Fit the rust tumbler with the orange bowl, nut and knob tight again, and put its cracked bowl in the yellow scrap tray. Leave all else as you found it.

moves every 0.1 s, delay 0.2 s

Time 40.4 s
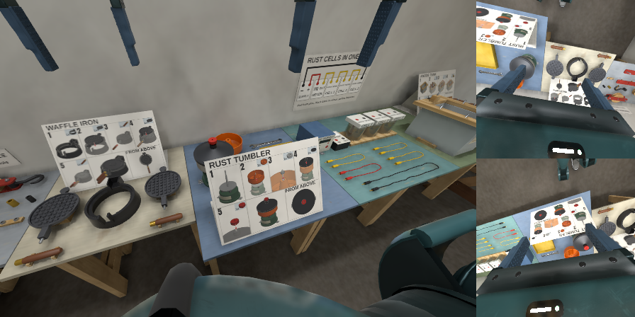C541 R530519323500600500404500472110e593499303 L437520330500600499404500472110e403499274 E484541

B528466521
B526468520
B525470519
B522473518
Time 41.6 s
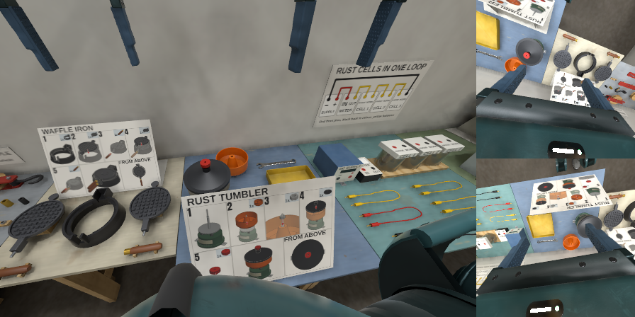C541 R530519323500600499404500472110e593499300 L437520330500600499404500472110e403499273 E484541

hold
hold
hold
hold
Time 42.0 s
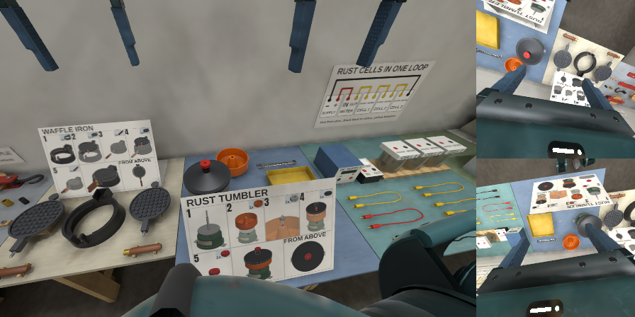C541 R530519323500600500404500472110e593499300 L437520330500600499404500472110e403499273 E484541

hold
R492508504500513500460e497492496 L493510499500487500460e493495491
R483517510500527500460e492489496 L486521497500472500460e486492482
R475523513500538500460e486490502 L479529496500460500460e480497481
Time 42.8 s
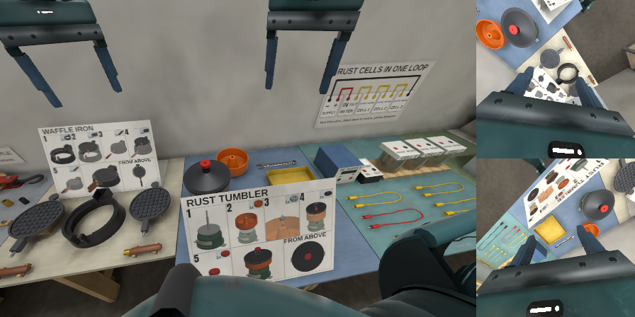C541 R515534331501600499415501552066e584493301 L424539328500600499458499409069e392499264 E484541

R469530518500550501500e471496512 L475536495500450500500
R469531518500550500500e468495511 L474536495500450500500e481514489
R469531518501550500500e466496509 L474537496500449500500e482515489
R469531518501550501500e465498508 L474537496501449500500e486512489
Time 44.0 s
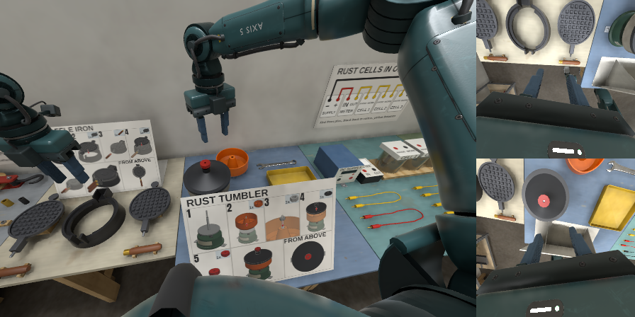C541 R476573353501600500592499540052e541502318 L393585322500600500599500513047e373517251 E484541

R483538510500527501500e480525508 L498503499
R491531505500514500500
R498521501501504500500
R500513500 L500500500500500500500
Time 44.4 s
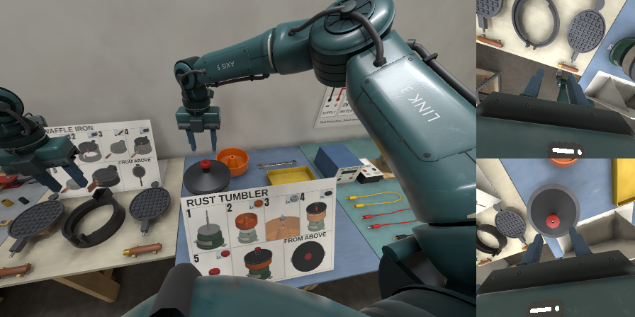C541 R468588357501600499600499498052e531513321 L391587321500600500596500528047e371520250 E484541

R500507500e502506503
R500503500e502506503
hold
hold
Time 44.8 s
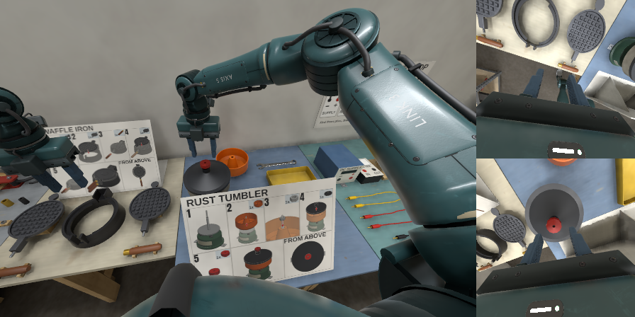C541 R468592357500600500600500498052e531515322 L391587321500600500596500528047e371520250 E484541

hold
hold
R499508502500502500496
R498517503500503500500
R498522503499502500500
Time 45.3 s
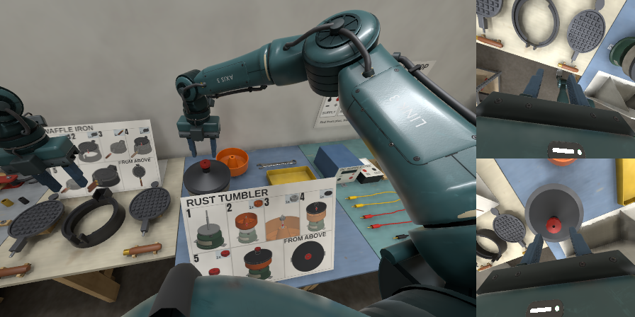C541 R468594358500600500600500496048e531516323 L391587321500600500596500528047e371520250 E484541

R498521502499502500500
R499517501e500513504
R500513500e503512504
R500508500e502507502
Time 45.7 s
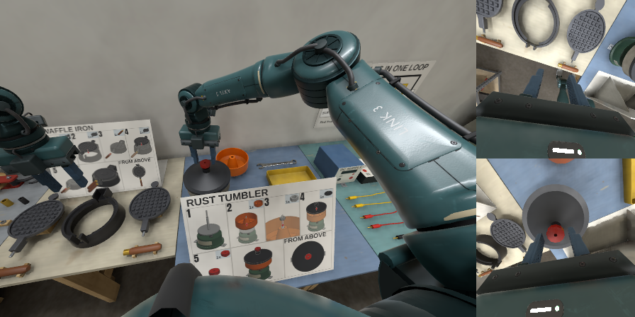C541 R467602359500600499600500494048e530522324 L391587321500600500596500528047e372520250 E484541

R499505500e501503500
hold
hold
hold
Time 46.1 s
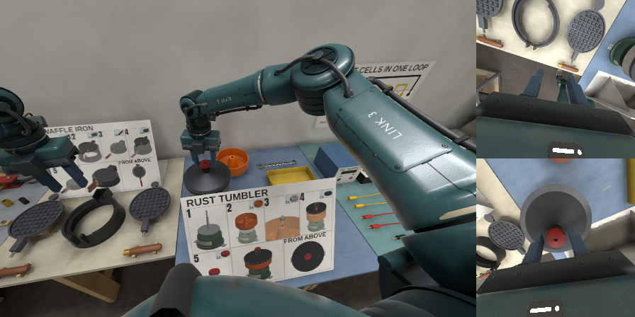C541 R467605359500600499600500494048e530524325 L391587321500600500596500528047e371520250 E484541

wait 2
R500500500500500500460
R500500500500500500460
R500500500500500500460
R500500500500500500466
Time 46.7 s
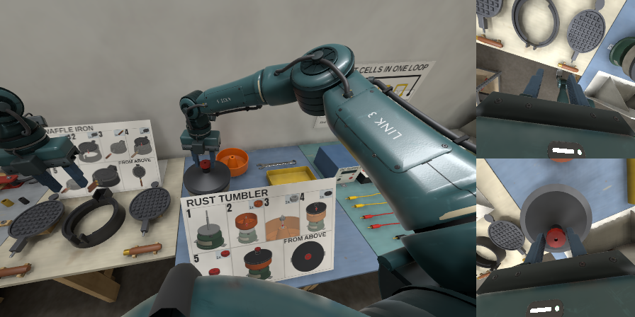C541 R467605359500600499600500494034e530524325 L391587321500600500596500528047e371520250 E484541

hold
hold
R500500500500495500500
R500500500500485500500
R500500500501474500500
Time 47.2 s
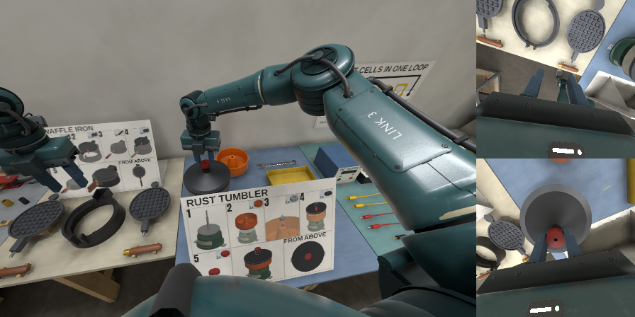C541 R467605359500600499600500494032e530524325 L391587321500600500596500528047e371520250 E484541

R500500500501465500500
R500500500500458500500
R500500500500453500500
R500500500501451499500
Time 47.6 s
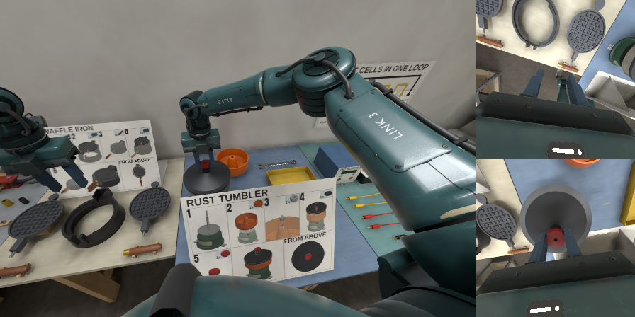C541 R467605359500600500593500536032e531526326 L391587321500600500596500528047e371520250 E484541

R501500500501450499500
R501500500500450499500
R501500500500449499500
R501500501501449500500
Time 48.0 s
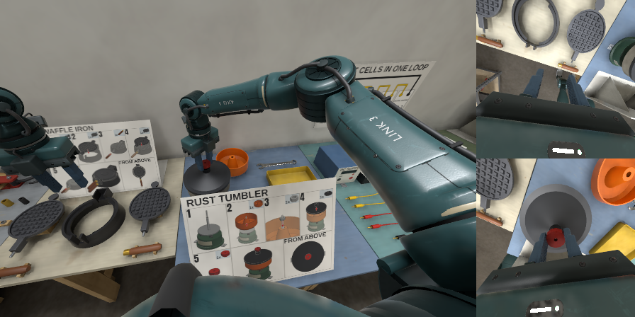C541 R467605358500600500544500590032e533529327 L391587321500600500596500528047e372520250 E484541

R501500501501450500500e502502501
R501500501501450499500
R501500501501450499500
R501500502501449500500
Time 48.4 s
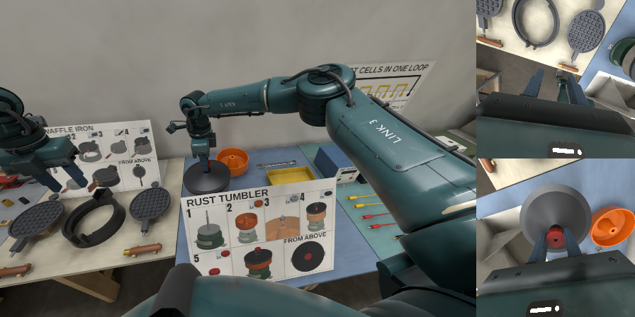C541 R467604358500600500461500592032e534531327 L391587321500600500596500528047e372520250 E484541

R501500502500449500500
R501500502500450499500
R501500502501450500500
R501500502501450500500e501501501
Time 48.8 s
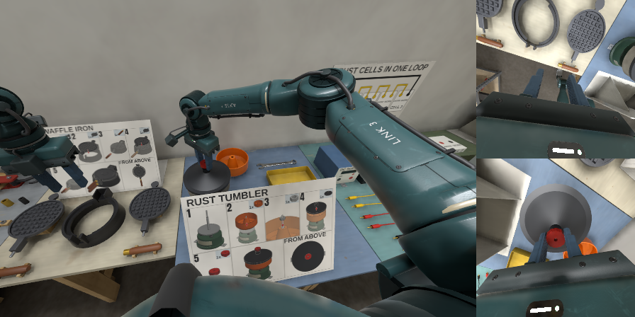C541 R467604358500600500412500547032e534533328 L391587321500600500596500528047e371520250 E484541

R500500502501450499500
R500500502501449499500
R500500502501450499500
R500500502501461499500
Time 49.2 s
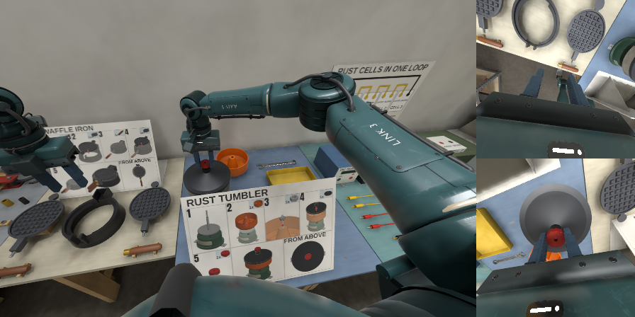C541 R467605358499600500407499464032e535535328 L391587321500600500596500528047e371520250 E484541

R500500502501481499500
hold
hold
R500500500500500500500
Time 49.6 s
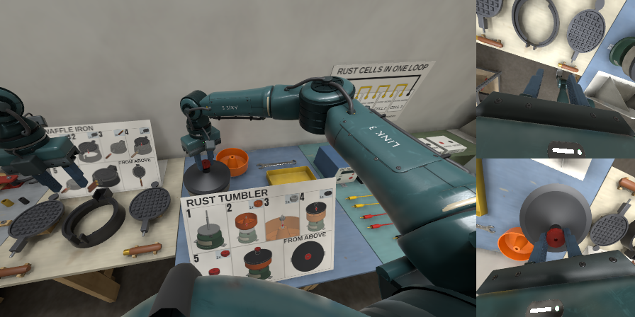C541 R467604358500600499426499433032e535536328 L391587321500600500596500528047e371520250 E484541

hold
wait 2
R500500500500500500514
R500500500500500500511
hold
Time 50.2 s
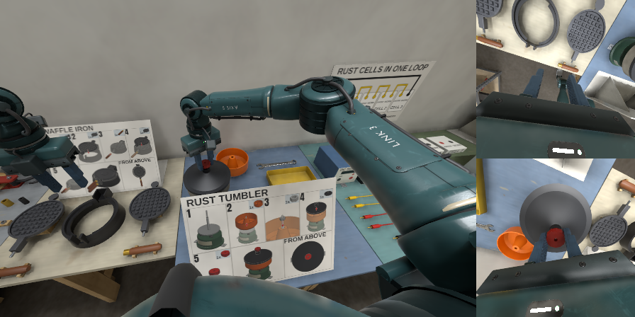C541 R468604358500600499426499433033e536536328 L391587321500600500596500528047e371520250 E484541

hold
R500500500500502500500
R500500501501519500500
R499500502501539500500
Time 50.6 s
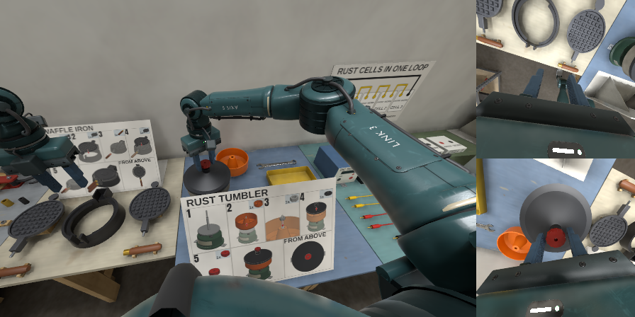C541 R468604358500600499426499433043e536536328 L391587321500600500596500528047e371520250 E484541

R499500501500549500500
R499500500500551501500
R500500500500552501500
R500500500500552501500
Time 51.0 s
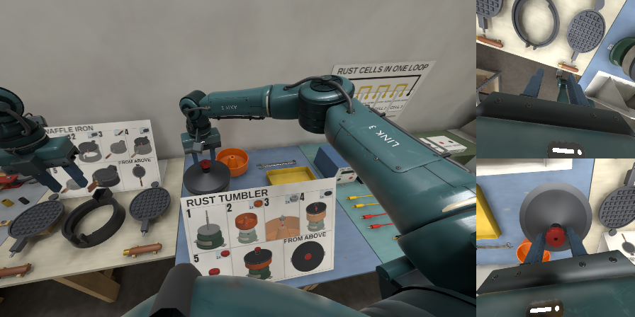C541 R467605359500600500400500495043e535535328 L391587321500600500596500528047e372520250 E484541

R500500500500551500500e497495499
R500500500499551500500
R500500500500552501500 L500500500
R500500500500552501500
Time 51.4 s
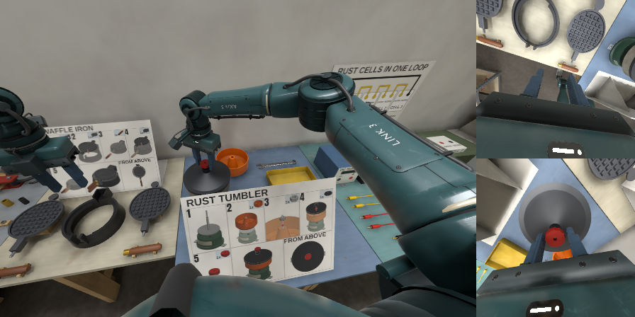C541 R467605359500600500419500559043e534533327 L391587321500600500596500528047e371520250 E484541

R500500500500552501500e497493499
R500500500500552500500
R500500499500551500500
R500499500500552501500
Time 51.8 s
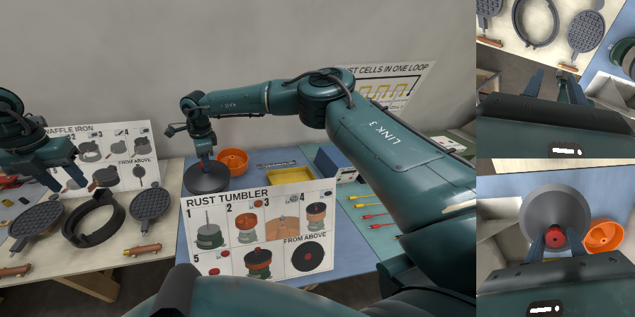C541 R467605359500600500495500600043e533531327 L391587321500600500596500528047e371520250 E484541

R500499500500552501500
R500500500500552500500
R500501500500551500500
R500500500500551501500e496492498
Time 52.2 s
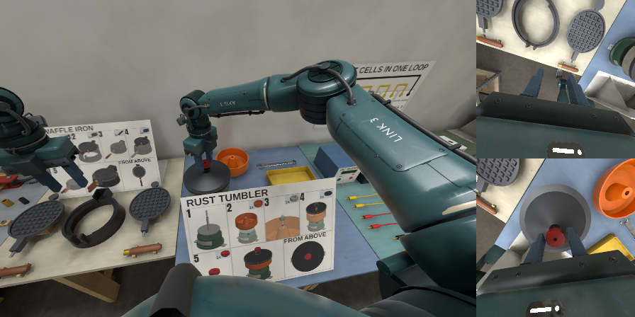C541 R467605358500600500567500574043e533529327 L391587321500600500596500528047e371520250 E484541

R500500500500552501500
R500499500500552500500
R500500500500552500500
R500500500500551501500
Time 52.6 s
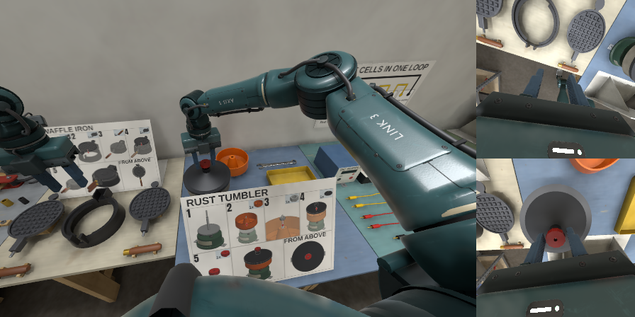C541 R467604359500600500599500515043e531526326 L391587321500600500596500528047e371520250 E484541

R500500500500551501500
R500499500500552500500
R500500500499552500500e498499499
R500500500500551501500
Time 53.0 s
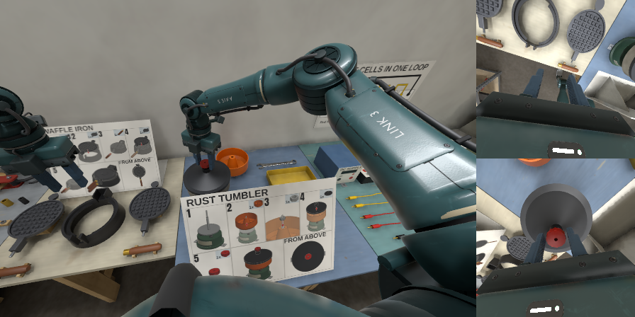C541 R467604359500600500574500433043e530523324 L391587321500600500596500528047e371520250 E484541

R500501500500552501500
R500500500500550500500
R500499500500534500500
hold
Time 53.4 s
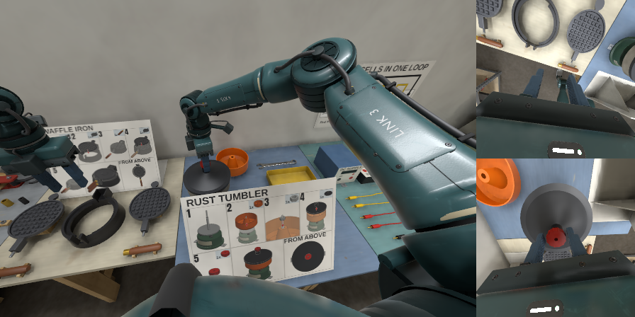C541 R467605359500600500506500400043e528521324 L391587321500600500596500528047e371520250 E484541

R500501500499502500500
hold
R500500500500500500500
hold
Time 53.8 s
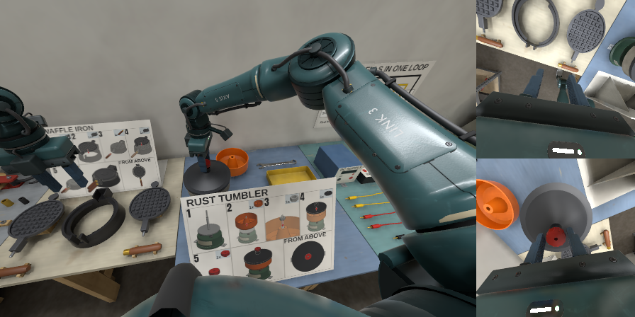C541 R467604359500600500494500400043e528521323 L391587321500600500596500528047e371520250 E484541

R501500500500500500460
R500500500500500500460
R500500500500500500462
hold
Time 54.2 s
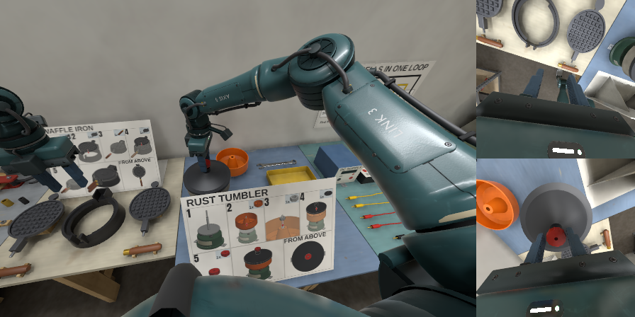C541 R467604359500600500494500400034e528521324 L391587321500600500596500528047e371520250 E484541

R500500501500498500500
R500500501500482500500
R500500501501462500500
R500500501501451500500
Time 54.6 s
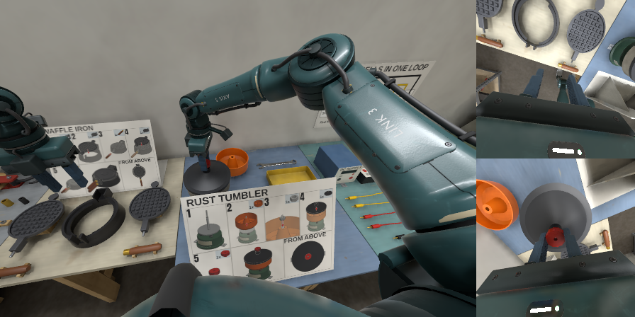C541 R467604358500600500499500400032e529522324 L391587321500600500596500528047e371520250 E484541

R500500501500449499500
R500500501500448499500
R500500501501448500500
R500500501501449500500
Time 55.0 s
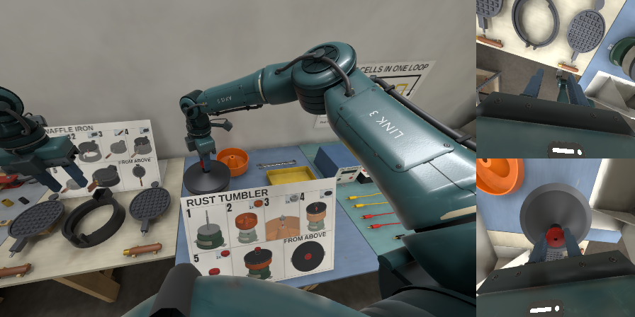C541 R467604358500600500573500431032e531525325 L391587321500600500596500528047e371520250 E484541

R500500501500449499500
R500500501500448500500
R500500501501448500500
R500500501501448499500e501503501
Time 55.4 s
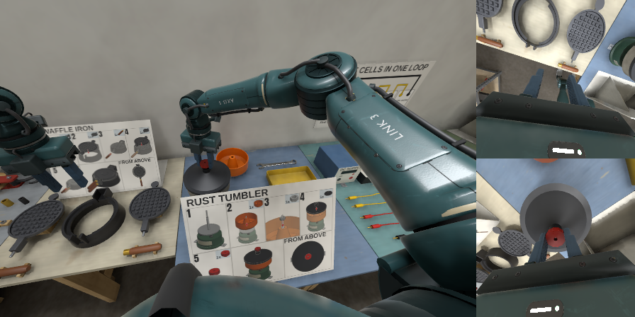C541 R467604358500600500600500503032e532528326 L391587321500600500596500528047e371520250 E484541

R500500501500448499500
R500500501501448499500
R500500501501448500500
R500500501501449500500
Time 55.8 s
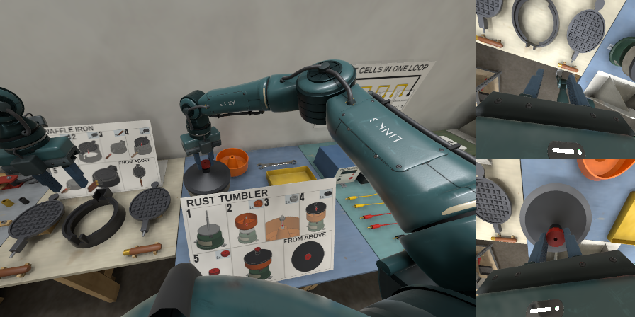C541 R467605358500600500569500573032e533530327 L391587321500600500596500528047e371520250 E484541

R500500501501448499500
R500500501501448499500
R500500501501449500500
R500500501501448500500e502500500
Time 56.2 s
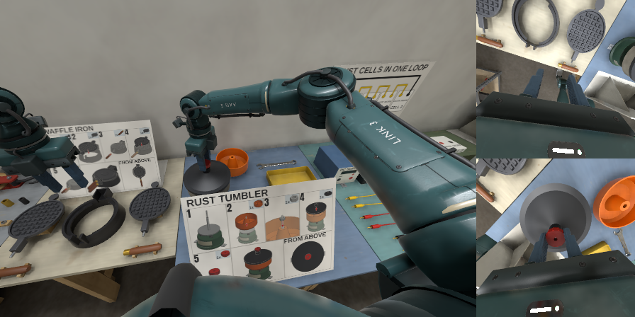C541 R467604358500600500497500600032e534533328 L391587321500600500596500528047e371520250 E484541

R500501501501448500500
R500501501501448500500
R500501501500448500500
R500501501500449500500
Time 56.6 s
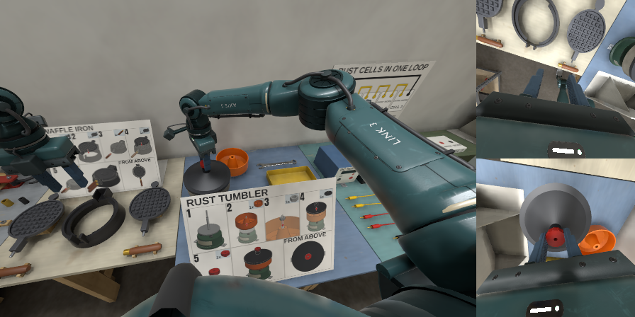C541 R467604359500600500435500576032e535534328 L391587321500600500596500528047e371520250 E484541

R500501501501448500500
R500501501501448499500
R500501501500448499500
R500501501500448499500
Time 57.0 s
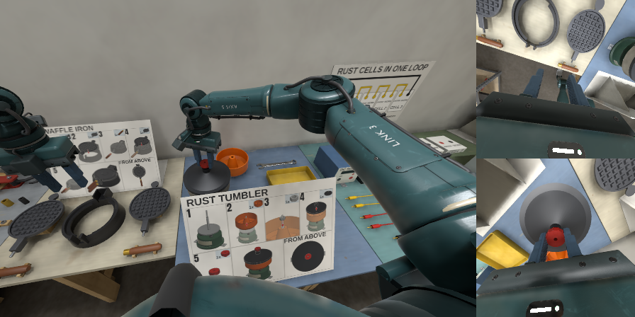C541 R467604359500600500400500507032e535536328 L391587321500600500596500528047e371520250 E484541

R500501501500450499500
R500501501500466499500
R500501501501486500500
R500501501501497500500
